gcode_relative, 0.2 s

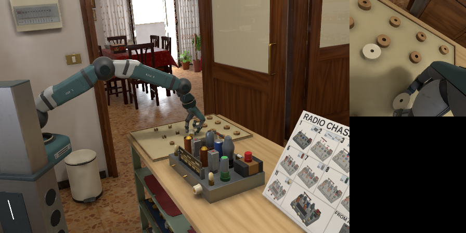R 438 -559 854, -6 37 -93, 32 -87 -37, 15, tips 15 26 124, 15 66 125, 7 44 63. Base. Camera -973 -884 1422, 91 26 -32, 25 -97 -8

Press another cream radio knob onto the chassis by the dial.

G91 G1 X0.0 Y-0.1 Z-1.4 A0.0 B0.0 C0.0 S0.5
